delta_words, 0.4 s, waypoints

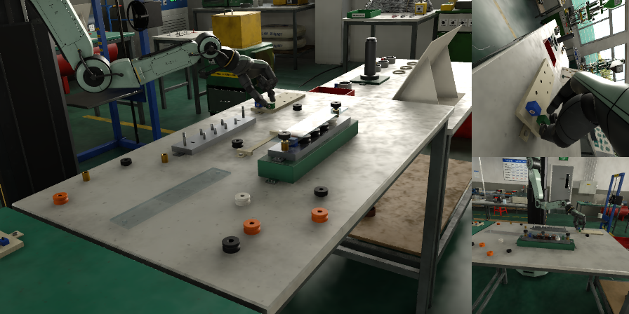R 77 396 1481, 48 84 -26, 62 -11 77, 12, tips 19 34 148, 21 79 150, 8 52 90, -14 48 80. Base. Camera 435, -2 37 93, 100 6 0

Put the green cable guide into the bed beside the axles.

R down 7 close 2t500502500i500497500m500500501r500501499 B500500500
